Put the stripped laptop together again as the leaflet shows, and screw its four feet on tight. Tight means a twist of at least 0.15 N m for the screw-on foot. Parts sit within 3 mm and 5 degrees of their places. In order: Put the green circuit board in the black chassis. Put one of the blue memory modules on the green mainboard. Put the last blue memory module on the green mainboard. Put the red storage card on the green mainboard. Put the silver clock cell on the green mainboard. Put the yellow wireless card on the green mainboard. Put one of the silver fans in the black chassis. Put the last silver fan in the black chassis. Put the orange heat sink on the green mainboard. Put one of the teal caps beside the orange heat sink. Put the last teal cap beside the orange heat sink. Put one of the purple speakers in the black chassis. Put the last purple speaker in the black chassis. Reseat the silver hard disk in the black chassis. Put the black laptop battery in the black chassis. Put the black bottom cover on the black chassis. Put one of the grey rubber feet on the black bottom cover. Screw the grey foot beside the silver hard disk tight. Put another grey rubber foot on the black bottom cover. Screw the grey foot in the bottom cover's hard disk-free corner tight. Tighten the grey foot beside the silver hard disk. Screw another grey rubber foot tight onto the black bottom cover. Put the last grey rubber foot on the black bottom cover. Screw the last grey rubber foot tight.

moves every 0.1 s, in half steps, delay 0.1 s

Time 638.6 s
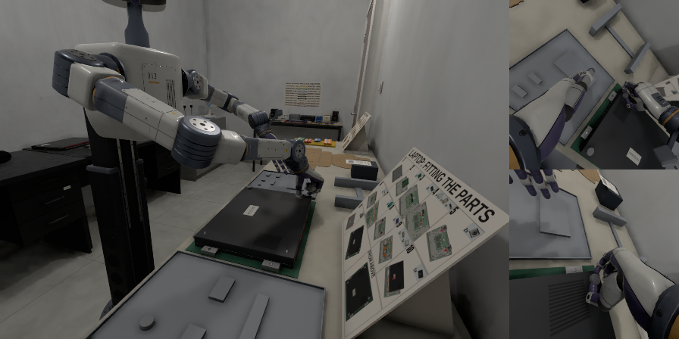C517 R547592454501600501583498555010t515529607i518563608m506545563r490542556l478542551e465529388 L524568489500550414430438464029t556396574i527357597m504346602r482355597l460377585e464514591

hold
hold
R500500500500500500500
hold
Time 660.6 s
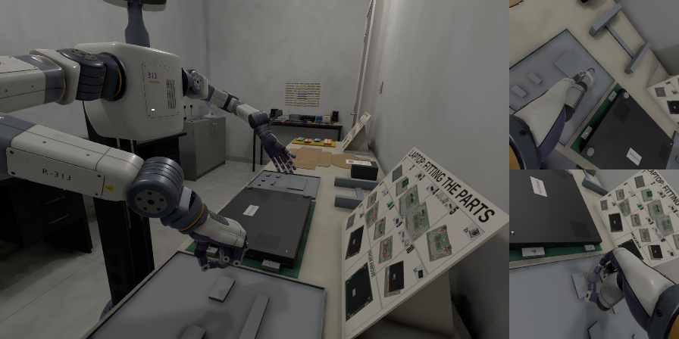C517 R488584352502600501590498543009t518530606i518563608m507545562r489543556l478542551e391507326 L525568489500550414430438464029t556396574i527357597m504346602r482355597l460377585e464515591

R578500547500494500500
R579500546500494500500
R579502546500494500500
R578502547500494497500
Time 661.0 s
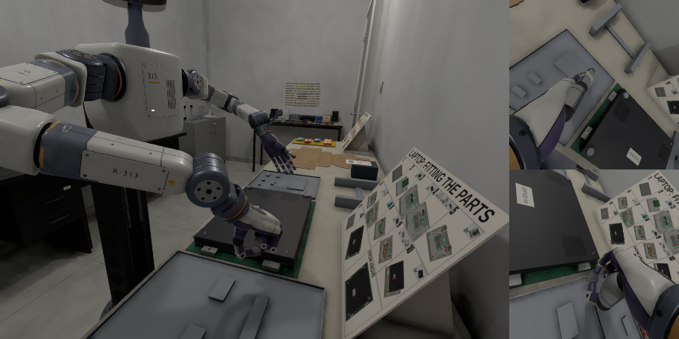C517 R505584362501600501588498547009t518530606i518563608m507545562r489543556l478542551e408512329 L525568489500551414430438464029t556396574i527357597m504346602r482355597l460377585e464515591

R573504546500494497500e577510523
R561510539
R548518530500496500500
R529524519t499503498i502493496
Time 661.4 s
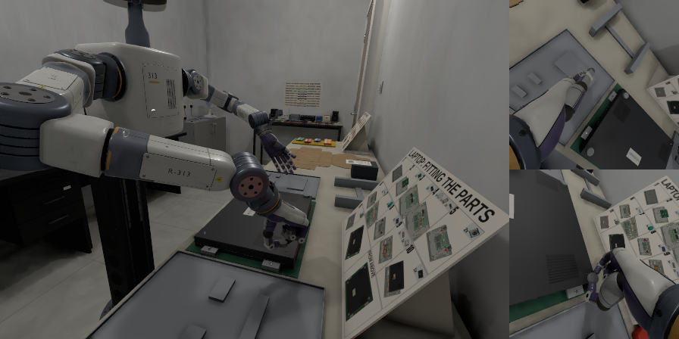C517 R518586371502600501586498551009t518530606i518563608m507545562r489543556l478542551e422515334 L525568489500550414430438464029t556396574i527357597m504346602r482355597l460377585e464514591

R514522509
R503514503
hold
hold
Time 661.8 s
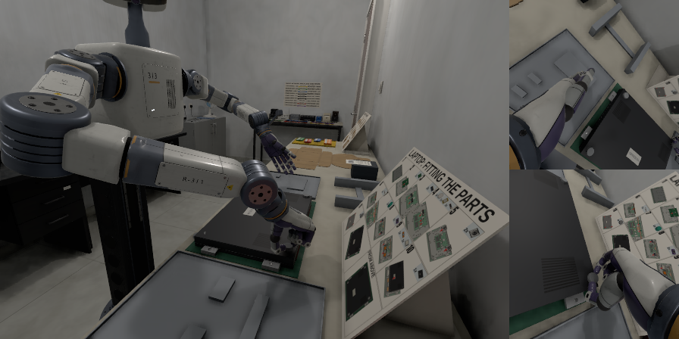C517 R520589372502600501586498551009t518530606i519563608m507545562r489543556l478542551e424517335 L525568489500550414430438464029t556396574i527357597m504346602r482355597l460377585e464514591

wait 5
R499502502
R499504502
R499506502
R500504500
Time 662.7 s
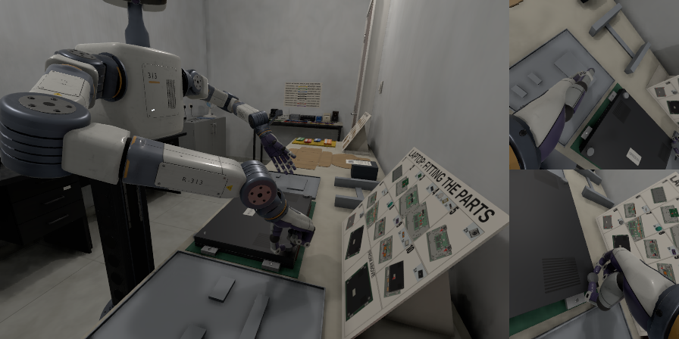C517 R520590372502600501586498551009t518530606i519563608m507545562r489543556l478542551e424517335 L525568489500550414430438464029t556396574i527357597m504346602r482355597l460377585e464514591

hold
R500502500
R500504500
R502504501
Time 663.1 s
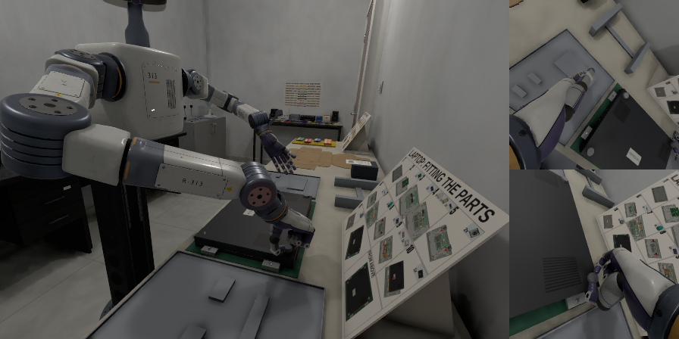C517 R520591372502600501586498551009t518530606i519563608m507545562r489543556l478542551e424518335 L525568489500550414430438464029t556396574i527357597m504346602r482355597l460377585e464514591

hold
R500500500
hold
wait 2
R502500501
